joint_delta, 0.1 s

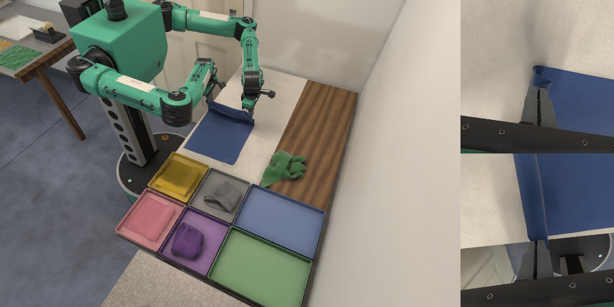R joints 90 4 -103 112 83 -71 108, 382 115 106, 0 12 -99, 1 -99 -12, 2. L joints 80 28 -88 93 77 -94 66, 604 117 105, 0 13 -99, 0 -99 -13, 2. Torso joints 619. Base. Camera 922 -792 1013, -26 56 -79, 90 43 0

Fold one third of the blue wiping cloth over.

R486557493548458539500502 L507450478471490474524501 B500500500
